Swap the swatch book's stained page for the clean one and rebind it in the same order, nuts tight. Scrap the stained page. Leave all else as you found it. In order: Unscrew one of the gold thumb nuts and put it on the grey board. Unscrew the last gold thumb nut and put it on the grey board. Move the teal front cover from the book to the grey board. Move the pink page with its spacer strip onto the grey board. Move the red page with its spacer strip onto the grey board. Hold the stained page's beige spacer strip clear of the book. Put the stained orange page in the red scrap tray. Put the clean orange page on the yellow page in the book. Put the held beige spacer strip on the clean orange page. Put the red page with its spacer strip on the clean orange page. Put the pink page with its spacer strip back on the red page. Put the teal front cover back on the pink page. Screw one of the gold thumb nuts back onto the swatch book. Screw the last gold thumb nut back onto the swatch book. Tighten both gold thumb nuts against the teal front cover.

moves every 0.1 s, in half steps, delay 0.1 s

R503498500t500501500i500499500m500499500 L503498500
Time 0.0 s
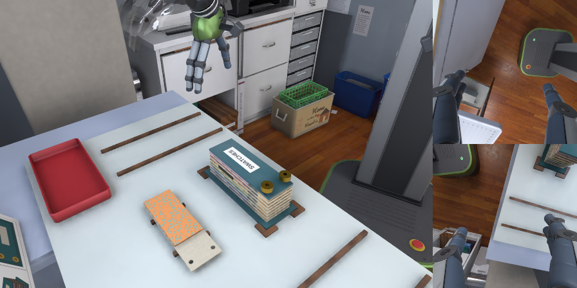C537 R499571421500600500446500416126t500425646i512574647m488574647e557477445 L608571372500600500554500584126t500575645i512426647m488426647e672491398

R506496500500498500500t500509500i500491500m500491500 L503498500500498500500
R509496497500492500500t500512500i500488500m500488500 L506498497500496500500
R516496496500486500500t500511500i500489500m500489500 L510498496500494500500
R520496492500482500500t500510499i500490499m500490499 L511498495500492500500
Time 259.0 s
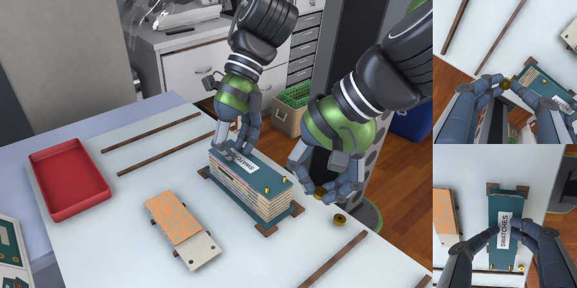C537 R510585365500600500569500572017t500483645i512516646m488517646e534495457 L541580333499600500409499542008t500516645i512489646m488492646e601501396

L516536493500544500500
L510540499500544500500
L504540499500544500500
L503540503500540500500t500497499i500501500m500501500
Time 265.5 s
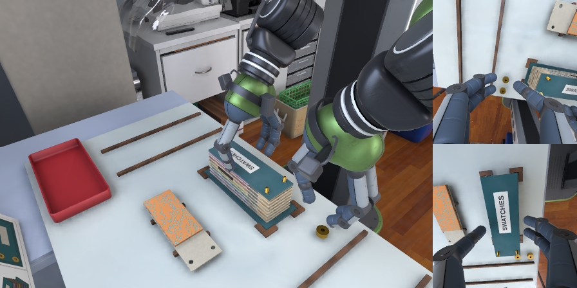C537 R515583359500600500581500559068t500457645i512542647m488542647e535492448 L537577323500600501433499574028t500523645i512478646m488478646e592499382

R501500501 L492510500
hold
hold
hold
hold
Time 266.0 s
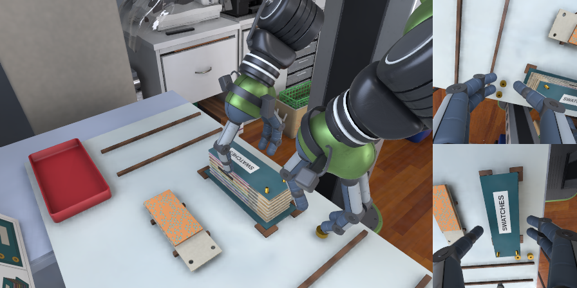C537 R515583359500600500581500559074t500454645i512545646m488545646e535491448 L535579322499600500428499570028t500523645i512478646m488478646e591499381

R500496503
Re500514506 Le500510500
Re501524510 L500496503e501520501
Re501534513 Le501528504
Re501536513 L500496503e501532504
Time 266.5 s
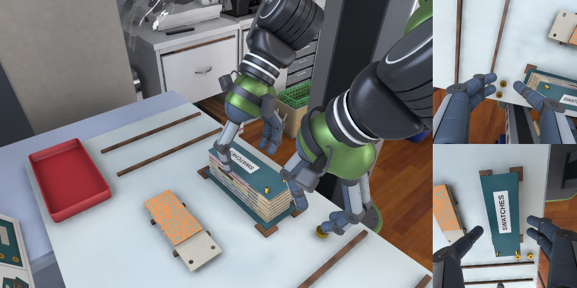C537 R515583359500600500581500559074t500454645i512545646m488545646e535493449 L535579322499600500428499569028t500523645i512478646m488478646e592500382

Re501542513 Le501536504
Re501546513 Le501540504
Re501550513 Le501546504
Re501554513 Le503548503
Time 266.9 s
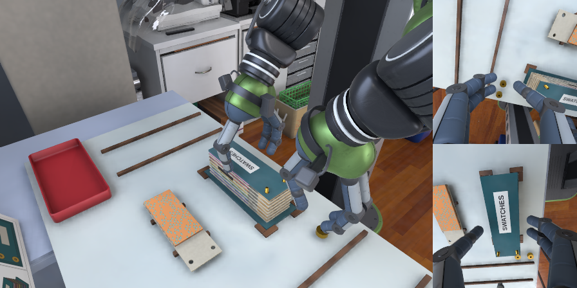C537 R515583359500600500581500559074t500454645i512545646m488545646e536501451 L535579322499600500428499570028t500523645i512478646m488478646e593507383

Re500554511 Le503550503
Re500554508 Le501550501
Re501552507 Le500550500
R501498501e500552506 Le500550500
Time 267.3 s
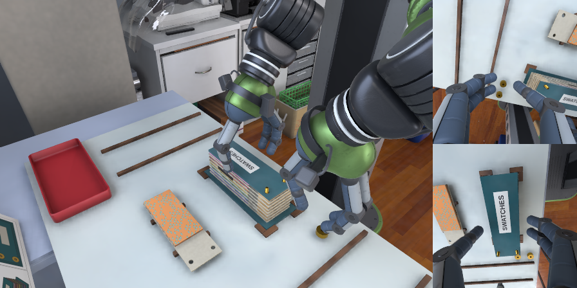C537 R515583359500600500581500559074t500454645i512545646m488545646e536510454 L535579322499600500428499570028t500523645i512478646m488478646e593516384

Re501552504 Le499550499
Re500552503 Le497550497
Re500552503 Le497550497
Re500550500 Le497550494
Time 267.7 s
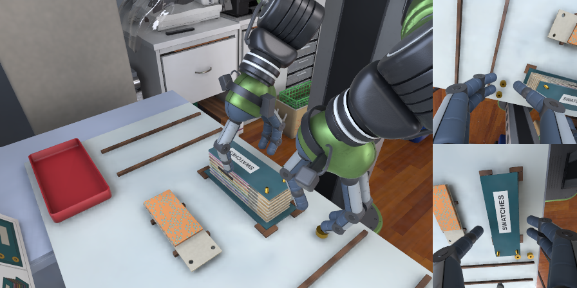C537 R515583359500600500581500559074t500454645i512545646m488545646e536520455 L535579322499600500428499570028t500523645i512478646m488478646e593525384

Re499546499 Le497546494
Re499540499 Le496540493
R500500503e500532497 L500500503e497532494
Re500526497 Le497526494
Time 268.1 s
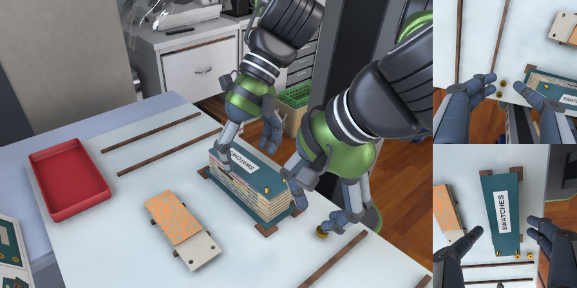C537 R515583359500600500581500559074t500454645i512545646m488545646e536528455 L535579322499600500428499570028t500523645i512478646m488478646e593533384

hold
Re500512497 Le499512496
hold
L501500501
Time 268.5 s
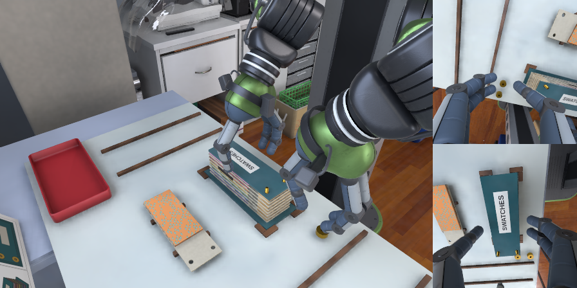C537 R515583359500600500581500559074t500454645i512545646m488545646e536532455 L535579323499600500428499570028t500523645i512478646m488478646e593537383

hold
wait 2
R501502501
R501506501
R500510503
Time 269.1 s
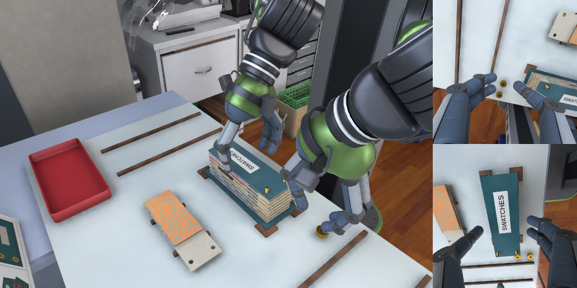C537 R515583359500600500581500559074t500454645i512545646m488545646e536533455 L535579322499600500428499570028t500523645i512478646m488478646e593537383

R499514501
R499516501
R499516501
R500512503
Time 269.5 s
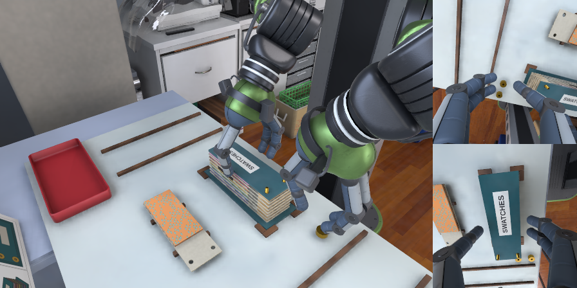C537 R515585358500600500581500559074t500454645i512545646m488545646e536533455 L535579322499600500428499570028t500523645i512478646m488478646e593537383

R500510503
hold
hold
hold
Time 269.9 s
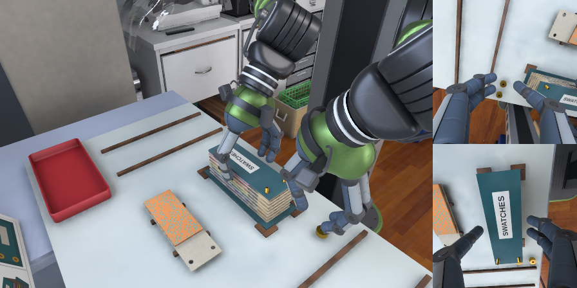C537 R515587358500600500581500559074t500454645i512545646m488545646e536533455 L535579322499600500428499570028t500523645i512478646m488478646e593537383

Rt500504500i500496500m500496500
Rt500512500i500488500m500488500
Rt500504500i500497500m500497500
Rt500502500i500498500m500498500
Rt500501500i500499500m500499500
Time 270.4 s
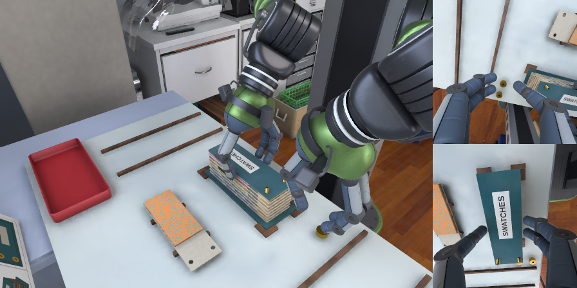C537 R515587358500600500581500559059t500462646i512538647m488538647e536533455 L535579322499600500428499570028t500523645i512478646m488478646e593537383

Rt500505500i500496500m500496500
Rt500503500i500497500m500497500
Rt500501500i500499500m500499500
Rt500504500i500497500m500497500
Rt500507499i500495500m500495500
hold
Rt500507499i500494499m500494499
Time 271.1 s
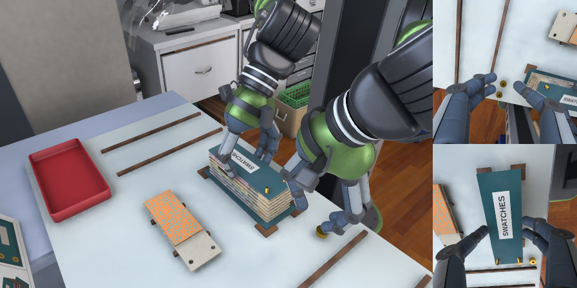C537 R515587358500600500581500559055t500464646i512536647m488536647e536533455 L535579322499600500428499570028t500523645i512478646m488478646e593537383

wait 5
R500496503
R500492503
R501486501
R501484501
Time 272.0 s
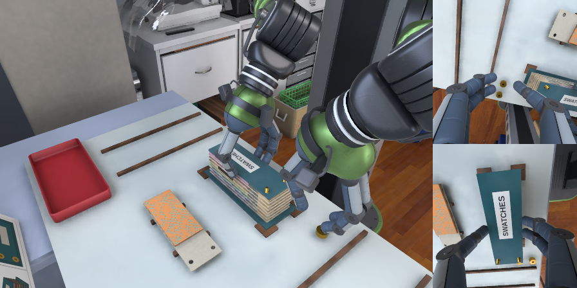C537 R515587358500600500581500559054t500465645i512535647m488536646e536533455 L535579322499600500428499570028t500523645i512478646m488478646e593537383

R501484501
R500484503
R500484503
R500484503
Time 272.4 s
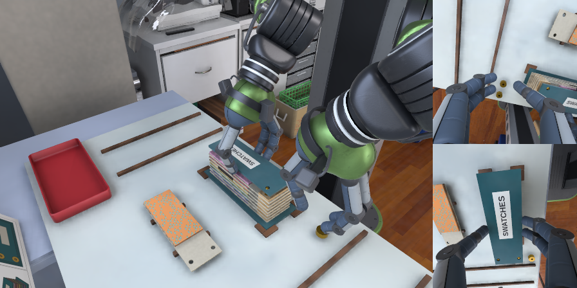C537 R515585358500600500581500559054t500465645i512535647m488536646e536533455 L535579322499600500428499570028t500523645i512478646m488478646e593537383

R501486501
R501486501
R501488501
R500490503
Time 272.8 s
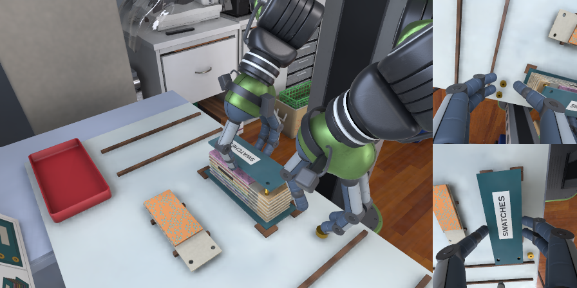C537 R515582358500600500581500559054t500465645i512535647m488536646e536532455 L535579322499600500428499570028t500523645i512478646m488478646e593537383

hold
hold
hold
R496500510
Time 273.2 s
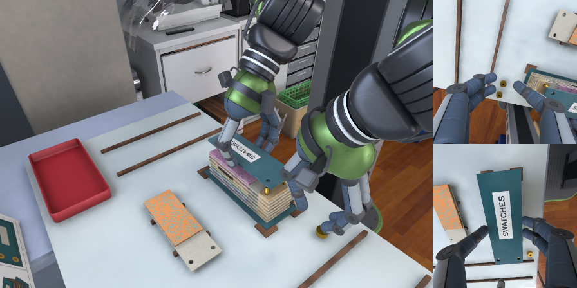C537 R515581358500600500581500559054t500465645i512535647m488536646e536532455 L535579322499600500428499570028t500523645i512478646m488478646e593537383

R493500518
R488500528
R485500537
R481500544
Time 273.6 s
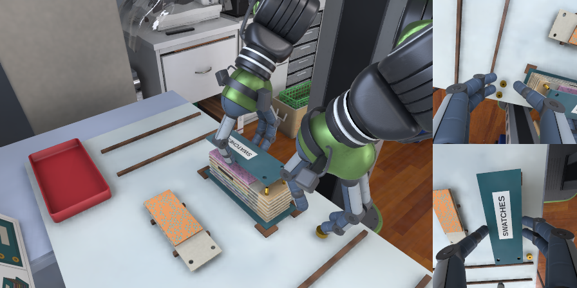C537 R513581361500600500581500559054t500465645i512535647m488536646e536533457 L535580322499600500428499570028t500523645i512478646m488478646e593537383

R479498551
R476498556
R475498563
R469500572
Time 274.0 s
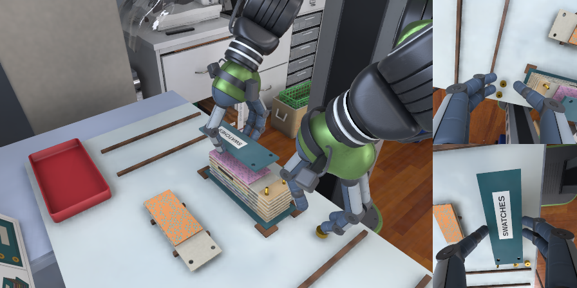C537 R509581370500600500581500559054t500465645i512535647m488536646e535536464 L535579322499600500428499570028t500523645i512478646m488478646e593537383

R468500576
R465498579
R467498579
R467498579
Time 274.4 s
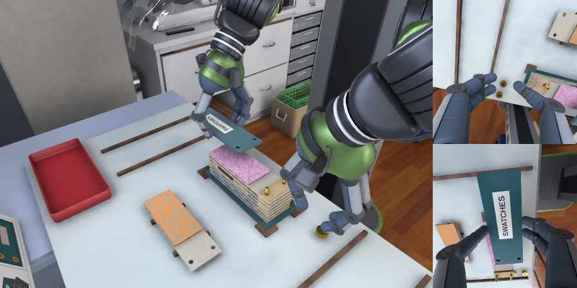C537 R503581383500600500581500559054t500465645i512535647m488536646e535538476 L535579322499600500428499570028t500523645i512478646m488478646e593537383

R466500577
R465500579
R466500580
R467500579
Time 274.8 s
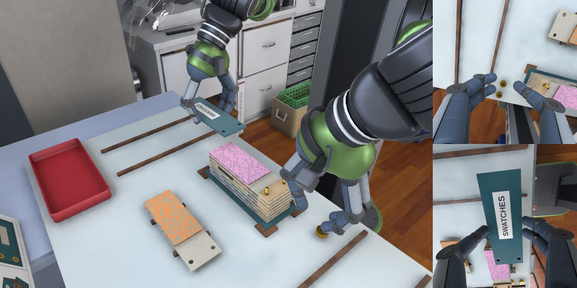C537 R497581397500600500581500559054t500465645i512535647m488536646e537539487 L535579322499600500428499570028t500523645i512478646m488478646e593537383

R467500579
R468508576
R470518570
R476536556
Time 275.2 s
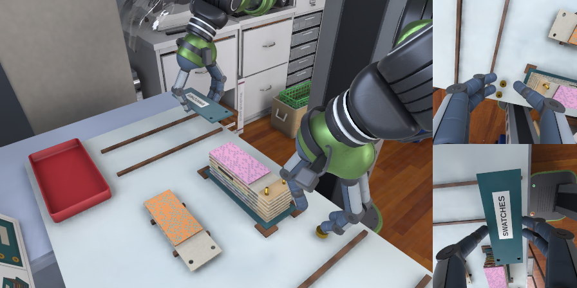C537 R491582410500600500581500559054t500465645i512535647m488536646e542539497 L535579322499600500428499570028t500523645i512478646m488478646e593537383

R484550541
R493558524
R497556511499498501500
R501550504
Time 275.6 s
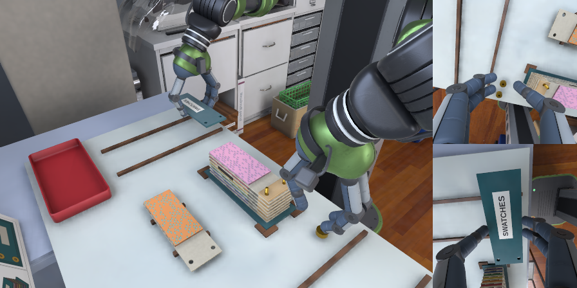C537 R488591417500600500581500559054t500465645i512535647m488536646e545538501 L535579322499600500428499570028t500523645i512478646m488478646e593537383

R500542503
R501534501
R500526503
R501516501
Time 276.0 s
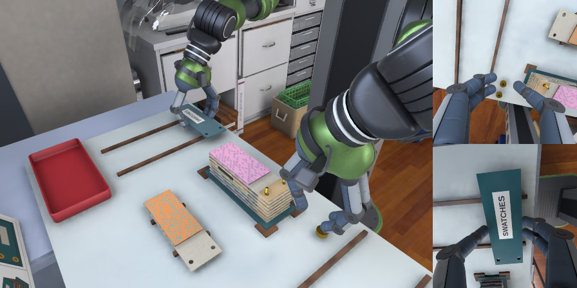C537 R488599417500600500580500560054t500465645i512535647m488536646e546538502 L535579322499600500428499570028t500523645i512478646m488478646e593537383

hold
hold
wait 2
R501502501
R501504501
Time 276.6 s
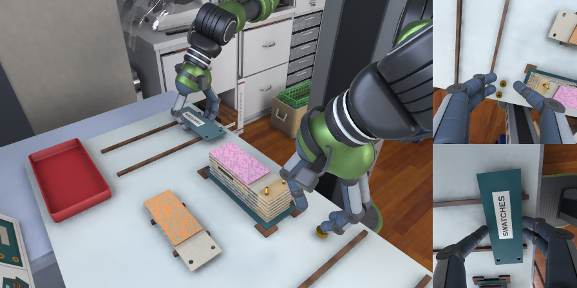C537 R488600417500600500580500560054t500465645i512535647m488536646e546538502 L535579322499600500428499570028t500523645i512478646m488478646e593537383

R501506501
R501506501
hold
R501498501
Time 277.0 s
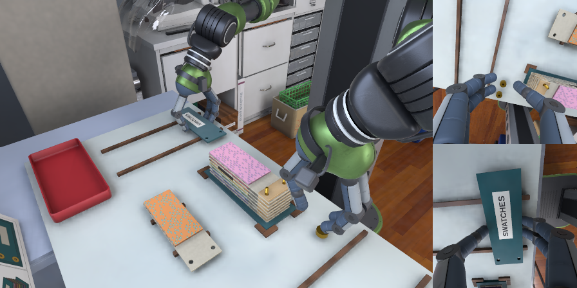C537 R488601417500600500580500560054t500465645i512535646m488536646e546538502 L535579322499600500428499570028t500523645i512478646m488478646e593537383

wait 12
Rt500506499i500495500
R500500503t500502500i500498500m500498500
Rt500499500i500501500m500501500
Rt500498500i500502500m500502500
Rt500497500i500503500m500503500
Rt500496500i500504500m500504500
Rt500493500i500507500m500506500
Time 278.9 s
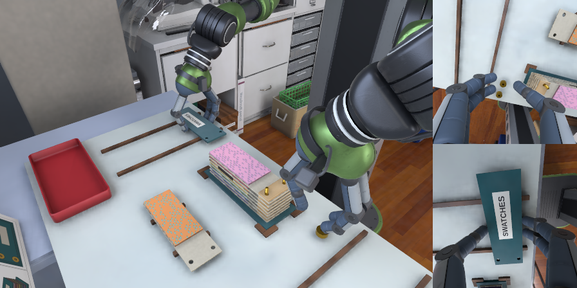C537 R488601417500600500580500560058t500462646i512537647m488537646e546538502 L535579322499600500428499570028t500523645i512478646m488478646e593537383

hold
Rm500504500
hold
hold
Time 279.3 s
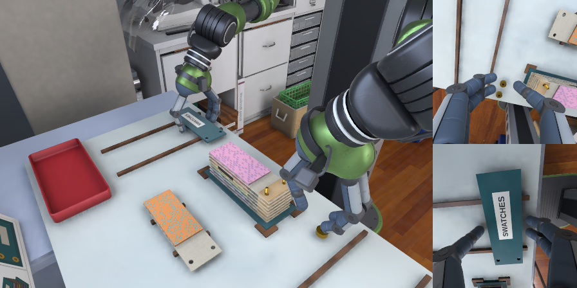C537 R488601417500600500580500560071t500455646i512544647m488544646e546538502 L535579322499600500428499570028t500523645i512478646m488478646e593537383

hold
R500488500
R500476500
R500462500
R503452500
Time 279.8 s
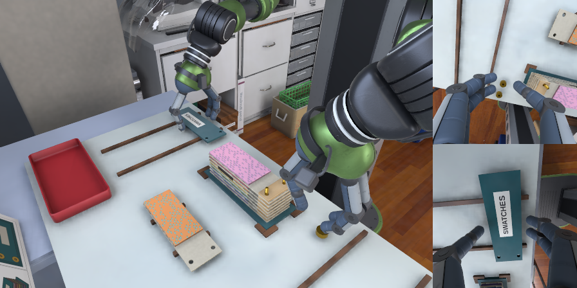C537 R488599417500600499580500560071t500455646i512544647m488544646e546538502 L535579322499600500428499570028t500523645i512478646m488478646e593537383

R503440497
R506434489
R513438471500502500500
R525450448
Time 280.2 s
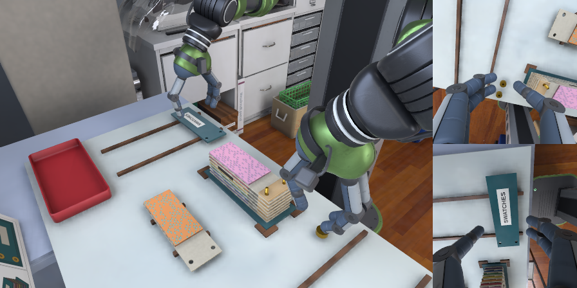C537 R488588415500600499580501560071t500455646i512544647m488544646e545538502 L535579323499600500428499570028t500523645i512478646m488478646e593537383

R535470430
R540486417
R541496413
R543498412
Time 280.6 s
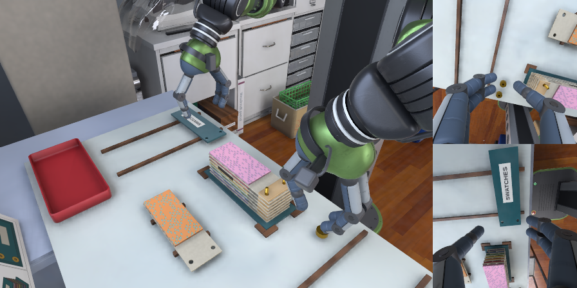C537 R494583403500600500581501559071t500455646i512544647m488544646e540539495 L535579322499600500428499570028t500523645i512478646m488478646e593537383

R543498412
R543498412
R543498412
R543498412
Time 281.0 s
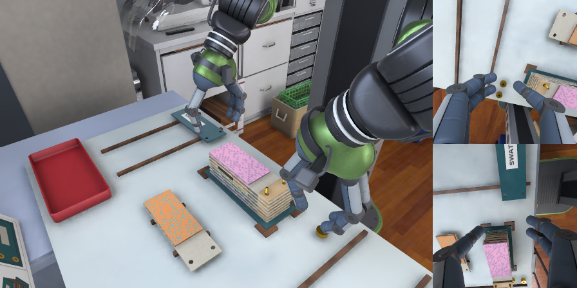C537 R502583387500600500581500559071t500455646i512544647m488544646e536539482 L535579322499600500428499570028t500523645i512478646m488478646e593537383

R541498413
R540498414
R537498423
R534498431
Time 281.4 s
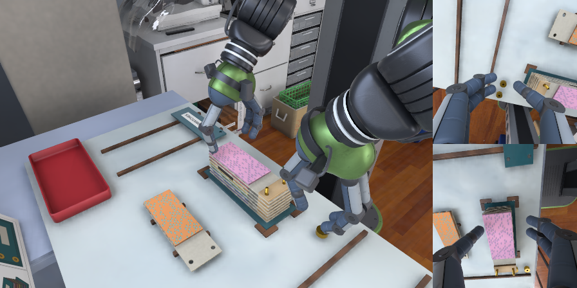C537 R509583371500600500581500559071t500455646i512544647m488544646e535537468 L535579322499600500428499570028t500523645i512478646m488478646e593537383

R529498441
R525498451
R519504465
R512510480
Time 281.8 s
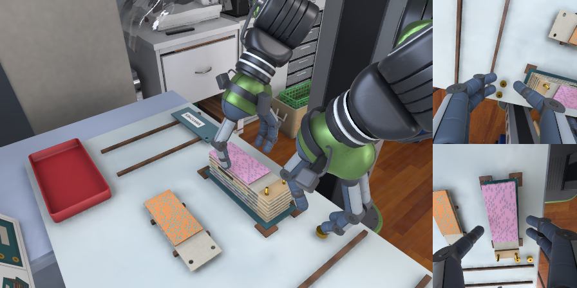C537 R514583360500600500581500559071t500455646i512544647m488544646e536534458 L535579322499600500428499570028t500523645i512478646m488478646e593537383

R506512492
hold
hold
R500498503500500500500
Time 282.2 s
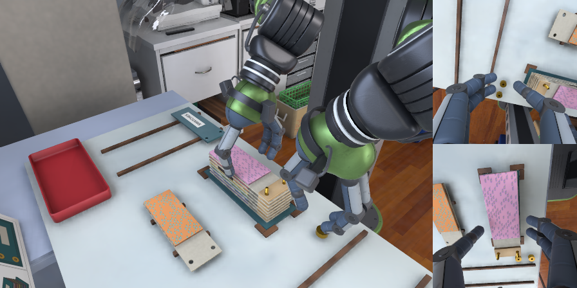C537 R515585358500600500581500559071t500455646i512544647m488544646e536533455 L535579322499600500428499570028t500523645i512478646m488478646e593537383

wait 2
R500502503
R500508503
R499514504
R499518504
R499516504
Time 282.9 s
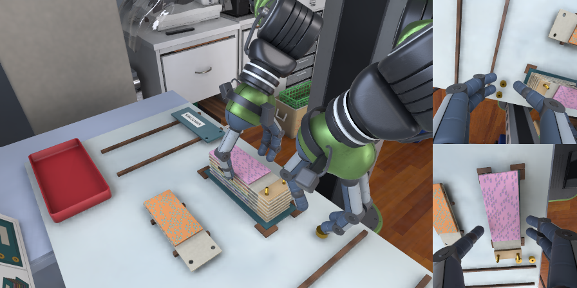C537 R515587358500600500581500559071t500455646i512544647m488544646e536533455 L535579322499600500428499570028t500523645i512478646m488478646e593537383

R500512503
R500506503
hold
hold
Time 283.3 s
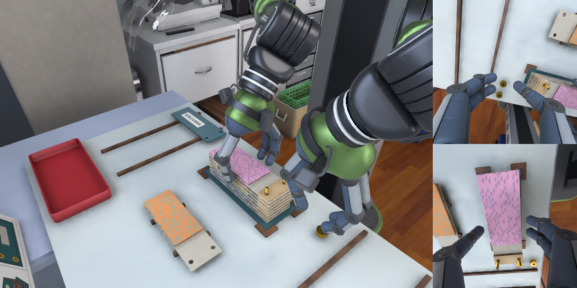C537 R515589358500600500581500559071t500455646i512544647m488544646e536533455 L535579322499600500428499570028t500523645i512478646m488478646e593537383

hold
Rt500504500i500496500m500496500
Rt500507500i500494500m500494500
Rt500504500i500497500m500497500
Rt500502500i500497500m500497500
Rt500505500i500495500m500495500
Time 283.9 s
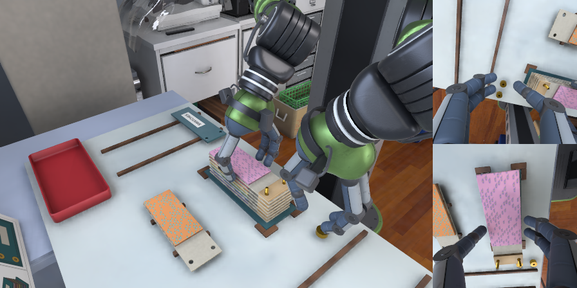C537 R515589358500600500581500559062t500460646i512540647m488540646e536533455 L535579322499600500428499570028t500523645i512478646m488478646e593537383

hold
Ri500495500m500495500
Ri500498500m500498500
Rt500506499i500496500m500496500
Ri500496499m500495499
Rt500507498i500494499m500494499
Rt500507499
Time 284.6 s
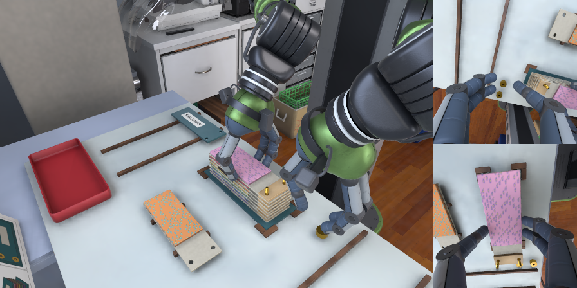C537 R515589358500600500581500559053t500465645i512535646m488535646e536533455 L535579322499600500428499570028t500523645i512478646m488478646e593537383

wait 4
R501496501
R501492501
R501486501
R500484503
R500484503
R500484503
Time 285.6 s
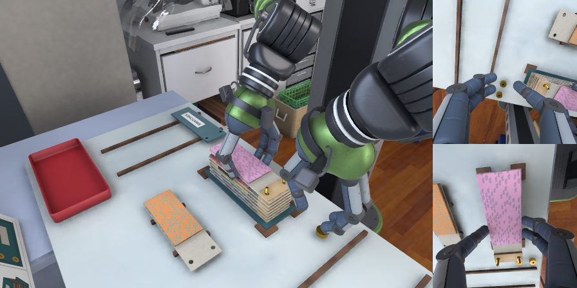C537 R515587358500600500581500559053t500465645i512535646m488535646e536533455 L535579322499600500428499570028t500523645i512478646m488478646e593537383

R500484503
R500484503
R501484501
R501484501
